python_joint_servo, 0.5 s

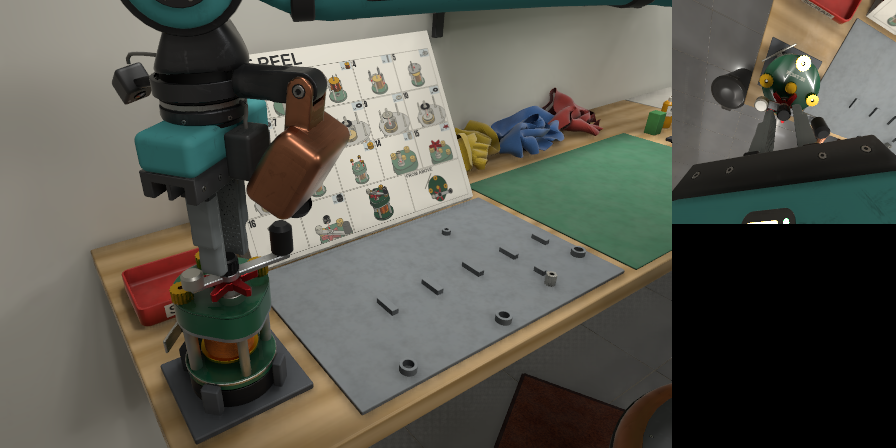R joints -25 20 71 0 89 -151, 784 336 173, 0 0 -100, -7 -100 0, 25. Camera 578 667 409, 26 -83 -49, -96 -29 -2
arm.servo_j([-0.435, 0.345, 1.239, -0.001, 1.548, -2.632])
arm.gripper.move(0.025)

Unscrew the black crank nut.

arm.servo_j([-0.436, 0.348, 1.225, -0.004, 1.566, -1.649])
